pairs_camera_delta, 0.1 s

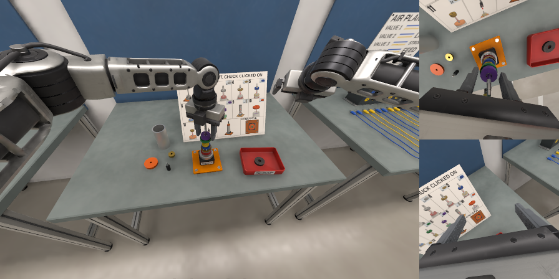R 278 -152 458, 23 -7 97, 95 21 -21, 110. L -14 -19 497, 0 69 72, 91 30 -29, 47. Base. Head 0 46. Camera 509, 0 -70 -72

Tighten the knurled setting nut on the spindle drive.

R: position x=+0 y=+0 z=+1 grip=+1 | L: rotation rx=+0.0 ry=-18.4 rz=-19.0 | head pan=-0.1 tilt=-0.1
